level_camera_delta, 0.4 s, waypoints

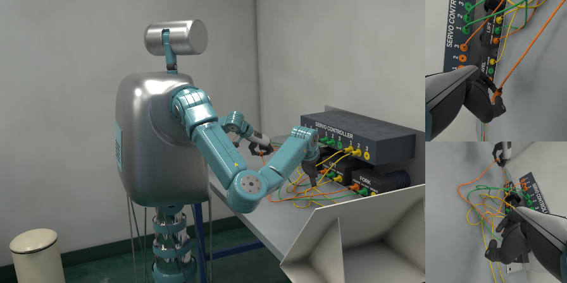R 305 543 1345, 25 97 -4, 17 0 99, 12, tips 17 28 106, 17 66 108, 6 43 74. L 175 566 1780, 4 87 50, -100 0 8, 4, tips 18 -33 107, 18 -58 108, 7 -45 63. Base. Camera 653, -2 26 96, 100 7 0

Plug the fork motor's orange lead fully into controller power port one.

R500500500500500500499t500499500i500500500m500500500 L546420508500532501496t500491496i502509496m500500500 B500500500
